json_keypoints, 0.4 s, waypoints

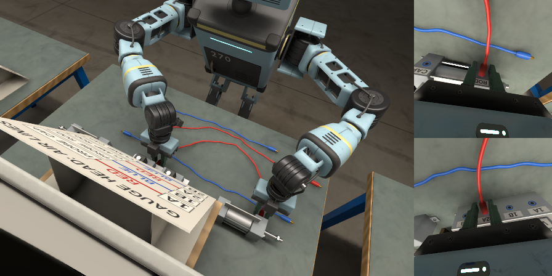R 637 -43 46, 22 0 -98, 0 100 0, 23. L 640 335 45, 21 -1 -98, 1 100 -1, 26. Base. Camera 920 220 739, -54 -19 -82, -43 90 8
{"right": {"points": [611.2, -43.0, 162.7, 636.9, -64.5, 45.5, 637.1, -21.4, 45.6]}, "left": {"points": [614.0, 336.4, 162.2, 640.0, 357.7, 44.7, 639.3, 311.8, 45.3]}, "base": [0.0, 0.0, 0.000]}

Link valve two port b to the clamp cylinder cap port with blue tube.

{"right": {"points": [608.8, -43.2, 167.0, 633.7, -70.5, 49.7, 635.1, -16.9, 49.8]}, "left": {"points": [613.1, 336.1, 167.2, 638.2, 361.9, 49.6, 637.8, 308.3, 50.0]}, "base": [-0.1, 0.1, 0.000]}
